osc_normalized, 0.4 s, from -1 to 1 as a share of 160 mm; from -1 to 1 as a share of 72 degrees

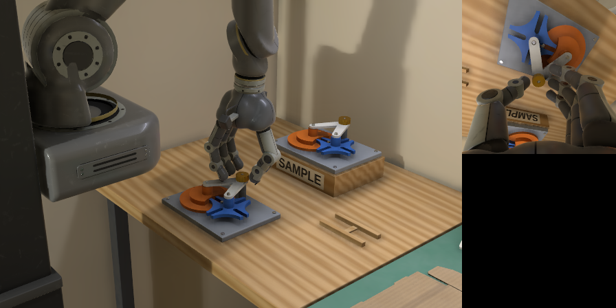R 447 76 78, -2 8 -100, -34 94 8, 35, tips 0 -30 176, 30 27 178, 0 28 178, -30 27 178. Base. Camera -360 -906 674, 57 72 -41, 78 -62 -1

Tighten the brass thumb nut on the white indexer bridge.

[0.004, 0.000, -0.002, 0.000, -0.001, 0.225, 0.55, 0.000, 0.000, 0.000, 0.000, 0.000, 0.000, 0.000, 0.000, 0.000, 0.000, 0.000, 0.000, 0.000, 0.000, 0.000]
